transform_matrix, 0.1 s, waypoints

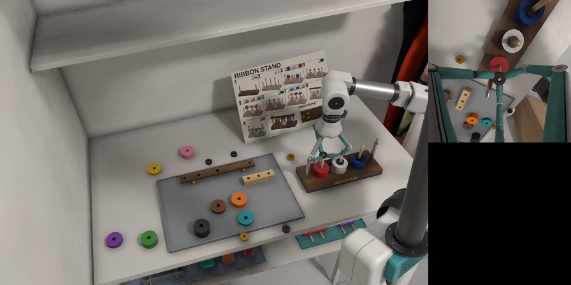R 456 -247 106, 0 -1 -100, -94 35 0, 22, tips 0 -18 166, 15 9 167, -15 9 167. Base. Camera -144 538 1133, 62 -36 -70, -55 -83 -7
matrix: -0.345 -0.939 0.003 0.456 -0.939 0.345 -0.006 -0.247 0.005 -0.005 -1.000 0.106; gripper: 0.022; thumb: 0.000 -0.018 0.166; index: 0.015 0.009 0.167; middle: -0.015 0.009 0.167
base: 0.000 0.000 0.000

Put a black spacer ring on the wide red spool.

matrix: -0.351 -0.936 0.003 0.458 -0.936 0.351 -0.003 -0.248 0.002 -0.004 -1.000 0.053; gripper: 0.008; thumb: 0.000 -0.013 0.164; index: 0.008 0.005 0.163; middle: -0.009 0.004 0.163
